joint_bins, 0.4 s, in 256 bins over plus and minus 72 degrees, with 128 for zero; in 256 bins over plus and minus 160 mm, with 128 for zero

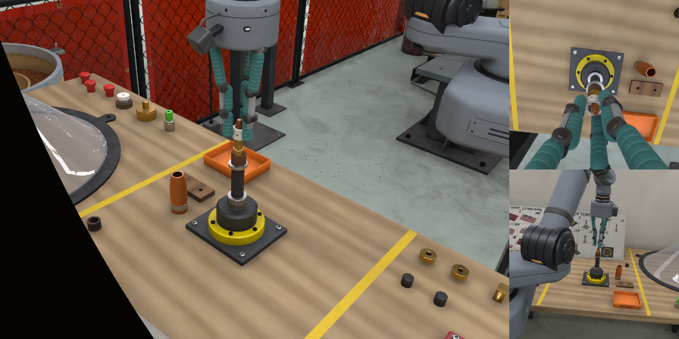R joints -14 -49 35 81 -21 76 92, 401 410 211, -1 0 -100, 78 63 0, 21. Torso joints 782. Base. Camera 55 963 558, 42 -73 -55, -85 -52 4

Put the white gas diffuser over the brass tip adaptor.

128 129 129 127 127 128 128 1 128 128 128 128
